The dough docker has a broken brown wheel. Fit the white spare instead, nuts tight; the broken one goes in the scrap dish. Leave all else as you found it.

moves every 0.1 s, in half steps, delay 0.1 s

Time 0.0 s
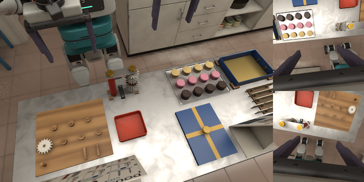C560 R451606340500600500405500468128e384572348 L535604378500600500405500468128e547553451

hold
B505500502
B518500507
B533500512
B545501517
B550501519
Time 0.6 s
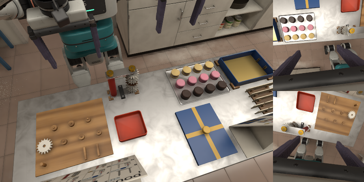C560 R459606329500600500406500465128e392572335 L541604370500600500406500465128e551553443

B547501518
B537500514
B521500508
hold
hold
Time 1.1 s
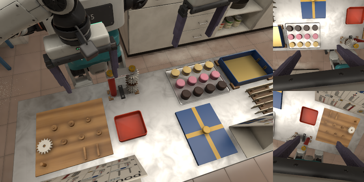C560 R470606314500600500408500461128e403572318 L551604359500600500408500461128e557553432

hold
hold
hold
hold
hold
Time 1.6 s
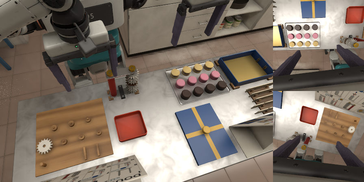C560 R469606315500600500408500461128e402572318 L550604360500600500408500461128e557553433

R502504506500530500460e492478510 L504500512
R504508510500562500460e480452526 L508500528
R506508516500586500460e480442534 L514500552
R506508518500602500500e488456528 L518500566
R506510518500606498460e492472518 L516500556
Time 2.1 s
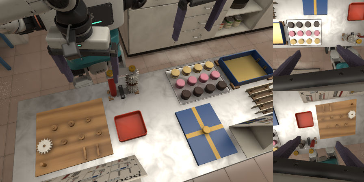C560 R470608318500600500402500521103e399562324 L553604370500600500408500461128e560557442

R506512516500608498460e494478516 L510500536
R506512516500608500460e496478518 L504500518
R506512518500608500477e500476520
R506510518500608498500e498474522
R506510518500610498500e498474524
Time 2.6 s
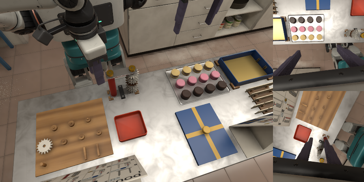C560 R472611323500600500468500595040e398555329 L554604375500600500408500461128e561560446

R506512518500610500500e502474526
R506512518500608500500e504478522
R506512518500608498500
R506512516500608498500
R506510516500608500500
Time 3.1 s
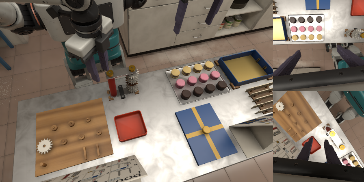C560 R473615328500600500566500576040e399549336 L554604375500600500408500461128e561559446

R506510518500610500500e512472540
R506512518500610500500e512470546
R506512518500608500500e510478534
R508510518500608498500e508488520
R506512518500608498500e506494512
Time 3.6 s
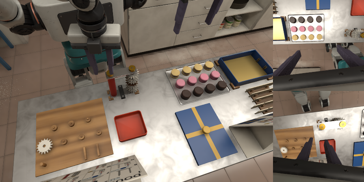C560 R475618333500600500598500482040e402542346 L554604375500600500408500461128e561560446

R506512518500608500500e506494510
R506512516500606500500e508496508
R504510514500594500500
R504506512502574500500
R502502508500542500500
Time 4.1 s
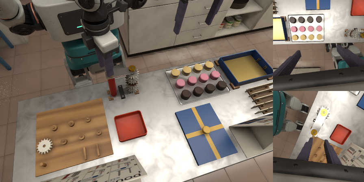C560 R476621337500600500546500411040e404540350 L554604375500600500408500461128e561560446

hold
hold
hold
R502512508502494500500
R502528520502486500500
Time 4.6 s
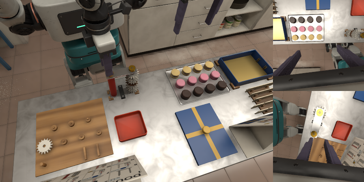C560 R477621338500600500542500409040e404540351 L554604375500600500408500461128e561560446

R502548526500482500500
R502562528500482500500
R502558518500488500500
R500540506
R500520500
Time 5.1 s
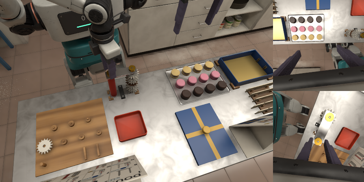C560 R477635343500600500553500415040e407542349 L554604375500600500408500461128e561560446

R500506500
hold
hold
R500498500
R500496502500500498460
hold
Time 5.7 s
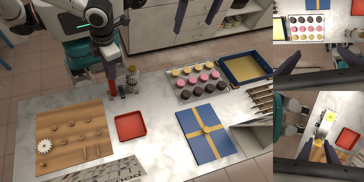C560 R477636343500600500553500415040e407542349 L554604375500600500408500461128e561560446

hold
hold
R500500500500492500500
R500500500500450500500
R500500500500406500500
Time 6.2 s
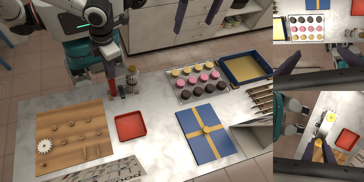C560 R477635344500600500566500425025e406543347 L554604375500600500408500461128e561560446

R500500500500386500500
R500500500500384500500
R500500500500384500500
R500500500502384500500e496534460
R500500500502384500500
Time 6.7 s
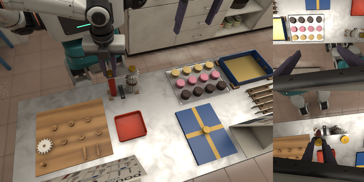C560 R477635343500600500597500524025e404552334 L554604375500600500408500461128e561560446

R500500500500384500500
R500500500500382500500
R500500500500382500500
R500500500500384500500e504532476
R500500500500384500500
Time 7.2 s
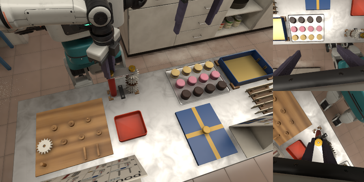C560 R477635343500600500521500598025e404562325 L554604375500600500408500461128e561560446

R500500500500384500500
R500500500500384502500
R500500500500382502500e506530484
R500500502500382500500
R500500502500384500500
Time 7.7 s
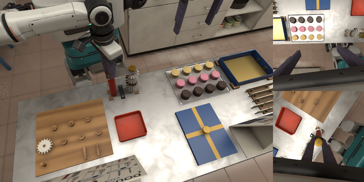C560 R477635343500600499421500562025e406572319 L554604375500600500408500461128e561560446

R500500500500384500500
R500500500500382500500e506528488
R500500500500382500500
R500500502500384500500
R500500502500384500500
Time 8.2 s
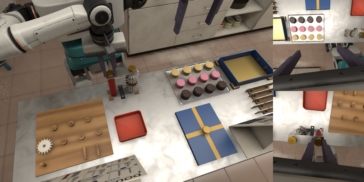C560 R477635343500600499410500457025e408580316 L554604375500600500408500461128e561560446

R500500502500382500500e508526492
R500500500500390500515e500498500
R500500500500432500510
hold
hold
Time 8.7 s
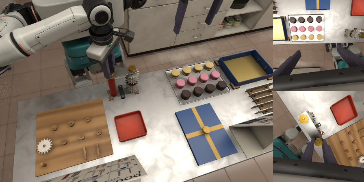C560 R477635343501600500463500407035e408582315 L554604375500600500408500461128e561559446

hold
hold
R500500500500508500500
R500500500500548500500e496482506
R500500500500592500500
R500498500500610500500
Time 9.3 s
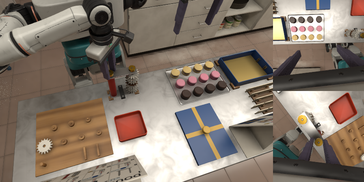C560 R477635343501600499441500419035e408579316 L554604375500600500408500461128e561560446

R500500500502614500500e492468512
R500500500502614500500
R500500500500614500500
R500500500500614500500
R500500500500614500500e492466518
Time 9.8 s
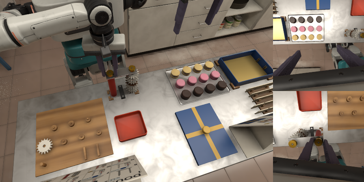C560 R477635343500600499401500515035e406571319 L554604375500600500408500461128e561559446

R500500500500614500500
R500498502500614500500
R500498500500614500500
R500500500500614498500e494464524
R500500500500616498500
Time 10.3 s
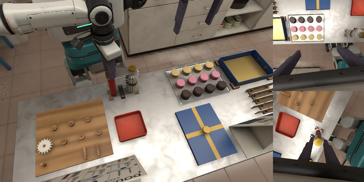C560 R477635343499600500467500594035e405562325 L554604375500600500408500461128e561560446

R498500500500614500500
R500500500500614500500e500462532
R500500500500614500500
R500500500500614500500
R500500500500614500500
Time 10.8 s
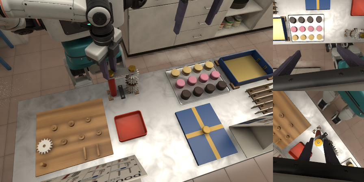C560 R477635344500600501569500573035e404552334 L554604375500600500408500461128e561559446

R500498500500614500500e504462546
R500500502500614500500
R500500500500614500500
R500500500500614500500
R500498500500614500500e508482534
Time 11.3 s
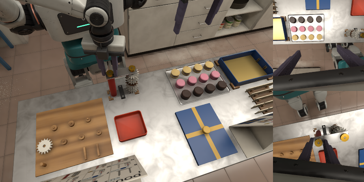C560 R477635343500600501596500472035e406543346 L554604375500600500408500461128e561559446

R500498500500606500483e502494512
R500500498500566500500
hold
hold
hold
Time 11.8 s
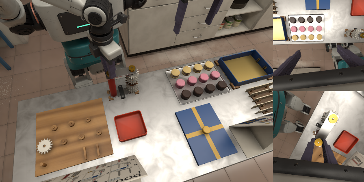C560 R477635343501600500562500421027e406542349 L554604375500600500408500461128e561560446

hold
R500502502500452502500
R498502500498404502500
R500502500500386502500
R500500500500384502500
R500500500500384500500
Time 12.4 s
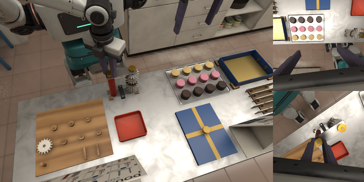C560 R477635343500600499598500478027e405548339 L554604375500600500408500461128e561560446

R500500500502386500500
R500500500502386500500
R500500500500386500500
R500500500500386500500e500532470
R500500500500386500500
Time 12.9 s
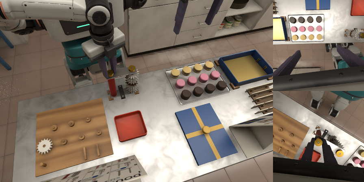C560 R477635343500600499564500577027e404558328 L554604375500600500408500461128e561559446

R500500500500386500500
R500500500500386500500
R500500500500386500500e504532480
R500500502500386500500
R500500502500386500500
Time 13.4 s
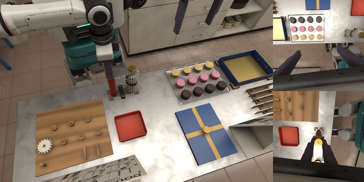C560 R477635343501600500462500592027e405568321 L554604375500600500408500461128e561560446

R500500500500384500500
R500500500500384500500e508530486
R500500500500386500500
R500500502500386500500
R500500502500386500500
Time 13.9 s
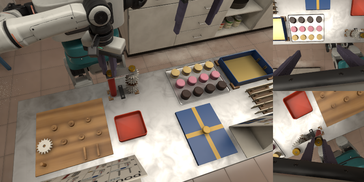C560 R477635343500600500400500508027e407577317 L554604375500600500408500461128e561560446

R500500502500386500500e508524492
R500500502500386500500
R500500500500386500500
R500500500500392500514e502502500
R500500500500434500508
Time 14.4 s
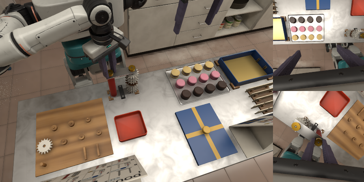C560 R477635343500600500446500416027e409582315 L554604375500600500408500461128e561560446

R500500502500478500500
hold
hold
R500500500
R500500498500508500500
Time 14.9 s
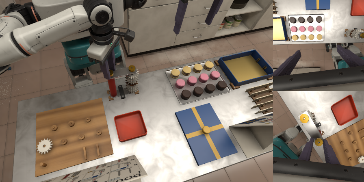C560 R477635344500600500463500407035e409582315 L554604375500600500408500461128e561560446

R500500498500548500500e494480506
R500500500500592500500
R500500502500610500500
R500500502502614500500
R500500500500614500500e488468512
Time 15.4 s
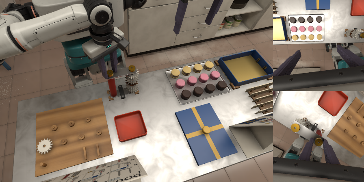C560 R477635344500600500413500451035e407576317 L554604375500600500408500461128e561560446

R500500500500614500500
R500500500500614500500
R500500500500614498500e490468516
R500500500500614498500
R500500500500616500500
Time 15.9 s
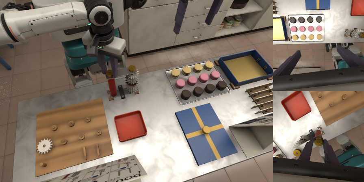C560 R477635344501600500416501555035e405567322 L554604375500600500408500461128e561560446

R500500500500616500500e496464524
R500500500500614500500
R500500500500614498500e496462528
R500500500500614498500
R500498500500614500500
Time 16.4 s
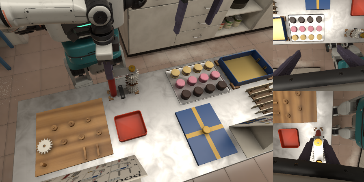C560 R477635344500600499511501599035e404557329 L554604375500600500408500461128e561559446

R500500500500614500500e502464536
R500500500500614500500
R500500500500614500500
R500500500500614500500e506464546
R498500500500614500500
